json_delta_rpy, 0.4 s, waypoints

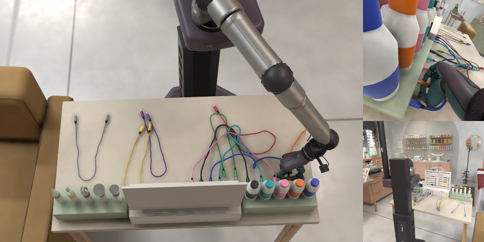R 582 188 829, 31 -6 -95, -20 -98 0, 1, tips 18 35 106, 19 57 108, 6 45 63, -10 44 56, -22 42 51. Base. Camera 1097 -319 2581, -44 8 -90, 22 98 -1

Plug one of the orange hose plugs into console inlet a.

{"arm": {"position": {"x": 9.2, "y": -1.3, "z": 2.4}, "rotation": {"roll": 0.0, "pitch": -0.1, "yaw": 0.0}, "grip": 0.01, "thumb": {"thumb_x": 3.3, "thumb_y": 19.0, "thumb_z": -11.1}, "index": {"index_x": 4.9, "index_y": -18.7, "index_z": -13.8}, "middle": {"middle_x": 0.0, "middle_y": 0.0, "middle_z": 0.1}, "ring": {"ring_x": -0.5, "ring_y": -0.5, "ring_z": -0.7}, "little": {"little_x": -0.2, "little_y": -0.1, "little_z": 0.0}}, "base": {"forward": 0.0, "left": -0.1, "turn_left": 0.0}}
